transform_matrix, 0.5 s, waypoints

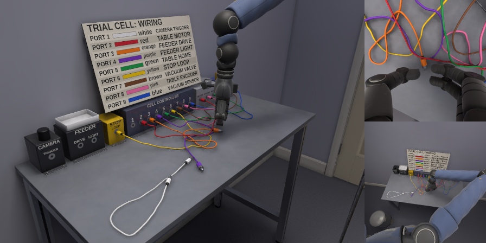R 556 -444 48, 4 0 -100, 19 -98 1, 20, tips 0 -22 159, 15 20 160, -15 20 160. Camera 329 552 505, 33 -85 -41, -93 -36 0
matrix: 0.981 0.189 0.036 0.556 0.189 -0.982 -0.005 -0.444 0.035 0.011 -0.999 0.048; gripper: 0.020; thumb: 0.000 -0.022 0.159; index: 0.015 0.020 0.160; middle: -0.015 0.020 0.160

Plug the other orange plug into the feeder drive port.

matrix: 0.887 0.437 0.149 0.544 0.433 -0.899 0.058 -0.446 0.160 0.013 -0.987 0.006; gripper: 0.019
